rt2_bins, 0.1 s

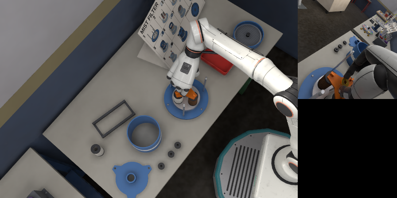R 574 -172 1000, 2 1 -100, 20 98 2, 8, tips 22 46 176, 23 87 178, 9 64 89, -14 60 80, -31 59 72. Camera 474 298 2308, 18 -27 -95, -95 -29 -9

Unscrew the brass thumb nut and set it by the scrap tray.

0 128 128 130 128 128 128 255 128 128 128 128 128 128 128 128 128 128 128 128 128 128 128
